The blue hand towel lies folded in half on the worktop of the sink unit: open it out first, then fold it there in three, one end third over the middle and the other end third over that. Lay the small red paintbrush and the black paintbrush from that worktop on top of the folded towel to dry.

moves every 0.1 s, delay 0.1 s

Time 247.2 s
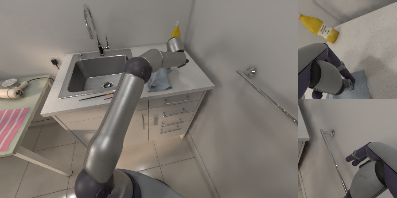C549 R604557297500600501563499578106t516488636i528615637m505616638r482616634 L534625432478596515465506406000t515454638i523447637m505461597r489473570 E527549

L499497501499499499500i500498501m500503497r500499511
L500500500t502488496i499509497m500503499r500498512
Lt504466484i497532482m500502496r500499505
Lt502477491i498521490m500502495r500500497
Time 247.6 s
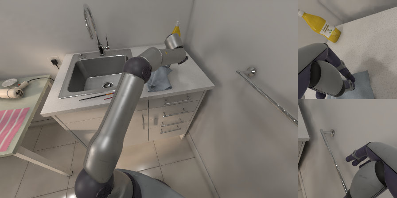C549 R604557297500600501563499578106t516488636i528615637m505616638r482616634 L533623432480597513467505406000t516455637i523445638m506462597r489471579 E527549

Lt501493498i499504498r500500498
Lt502490497i499506497m500502496r500500501
Lt503478491i498520490r500500502
Lt504469485i497529484m500502495r500500498
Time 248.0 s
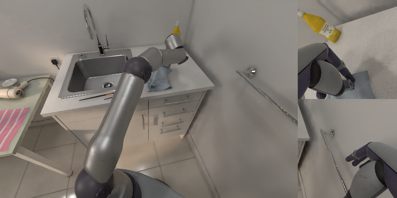C549 R604557297500600501563499578106t516488636i528615637m505616638r482616634 L533623432480597513467505406000t516454637i523445638m505462596r489471579 E527549

Lm500501496
L501501499499502498500t504482492i499516492m500502498r500500501
L502502499497503496500t503505499i501491501m500502500r500499507
L502503498495505493500t502518500i502481501r500498509
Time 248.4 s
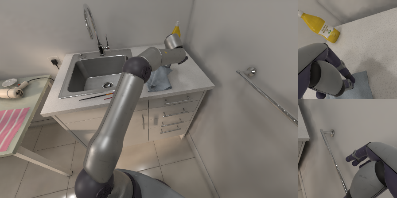C549 R604557297500600501563499578106t516488636i528615637m505616638r482616634 L533623432481597512466505406000t515453636i523446638m505461596r489471578 E527549

L503506497495507491500t501519501i502479502m500501501r500498508
L502507497495506491500t498515501i501487500m500500502
L503509498496504494500
L502509499498502497500m500500502
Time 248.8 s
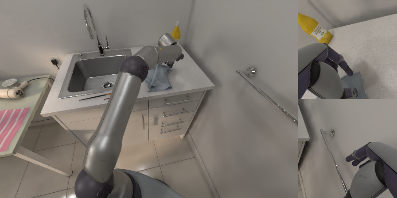C549 R604557297500600501563499578106t516488636i528615637m506616638r482616634 L535626431494600505458503409010t517471637i525426639m506464597r489469588 E527549

L500509500t500501500m500500501
L499507500
L500505500
hold
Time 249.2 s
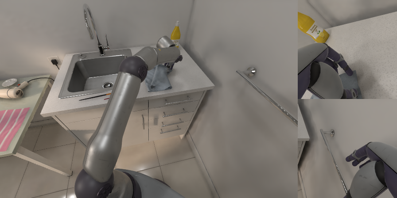C549 R604557297500600501563499578106t516488636i528615637m506616638r482616634 L535629430496600504457502410010t516472637i525426638m506464599r489469588 E527549

hold
hold
L500501500
L500503500
L500504500
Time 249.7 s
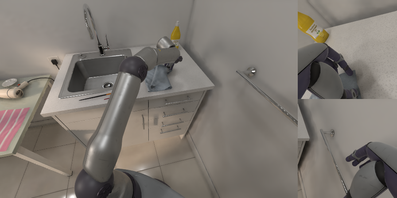C549 R604557297500600501563499578106t516488636i528615637m506616638r482616634 L536630430496600505457502410010t516472637i525426638m505464599r489469588 E527549

L500504500
L500504500
L500504500
hold
L500505500
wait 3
L500506501499500501500
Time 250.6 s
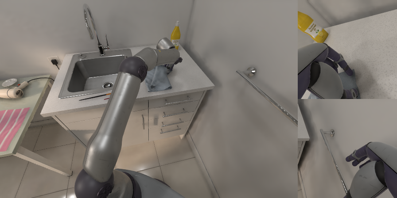C548 R604557297500600501563499578106t516488636i528615637m505616638r482616634 L536631430496600505457502410010t516472636i525426638m506464599r489469588 E527549

L500506501498500502500t501501501
L500506500498500501500
hold
L500507500
